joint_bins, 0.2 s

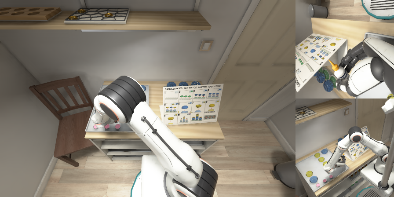R joints -55 43 107 -80 94 -94, 484 174 155, 74 -67 4, -35 -44 -83, 28, tips 22 40 177, 34 89 178, 9 90 178, -14 59 84, -30 58 76. Torso joints 586. Base. Head 0 50. Camera 18 159 828, 64 0 -77, 0 -100 0

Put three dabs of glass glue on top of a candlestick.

120 128 136 127 127 112 24 128 128 128 128 128 128 128 128 128 128 128 128 128 128 128 128 128 128 128 128 128
